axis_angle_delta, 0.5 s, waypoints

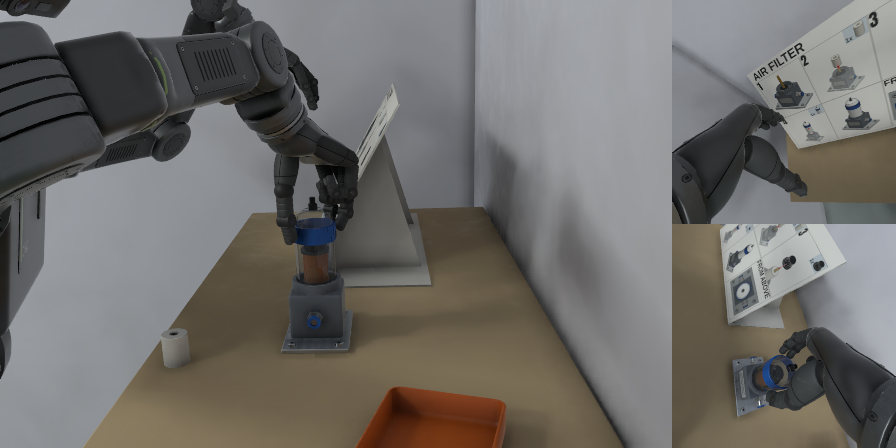R 459 -173 140, 0 0 -100, 81 58 0, 61, tips 15 8 124, 24 85 126, 6 85 126, -10 40 66, -22 39 59. L 504 319 238, 0 0 -100, -100 0 0, 96, tips 15 12 123, 21 -106 124, 4 -106 125, -13 -107 122, -28 -104 102. Base. Camera 309 -964 357, 21 94 -26, 97 -23 -4

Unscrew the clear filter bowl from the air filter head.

right position: -0.1 0.0 0.0; rotation: 0.00 0.01 -1.00 51.3; thumb: 0.0 -0.1 0.0; index: 0.0 0.0 0.0; middle: 0.0 0.0 0.0; ring: 0.0 0.0 0.0; little: 0.0 0.0 0.0
left position: 0.0 0.0 0.0; rotation: -0.99 0.17 0.00 0.1
base: 0.0 0.0 0.0
